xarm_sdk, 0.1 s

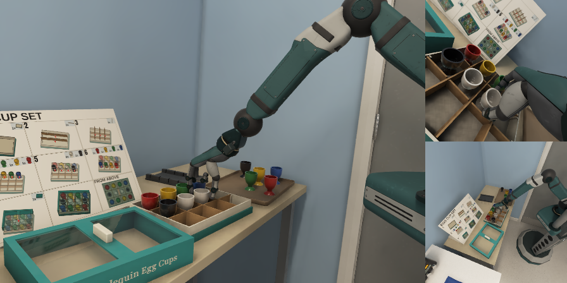R 375 522 61, -3 2 -100, 58 81 0, 32, tips 15 14 124, 14 79 125, 6 44 71. Base. Camera -521 615 354, 98 -13 -16, -12 -99 6
arm.set_servo_cartesian([375.3, 521.8, 60.5, -180.0, -2.1, 144.5])
arm.set_gripper_position(287)
arm.move_thumb(15.4, 14.0, 124.4)
arm.move_index(14.5, 79.1, 125.3)
arm.move_middle(6.2, 43.7, 70.9)
base.move(0.0, 0.0, 0.0)

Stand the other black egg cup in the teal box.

arm.set_servo_cartesian([377.1, 521.0, 73.4, -180.0, -2.0, 144.4])
arm.set_gripper_position(288)
arm.move_thumb(15.3, 14.3, 124.4)
arm.move_index(15.5, 79.1, 125.3)
arm.move_middle(6.2, 43.9, 73.7)
base.move(0.3, 0.0, 0.0)
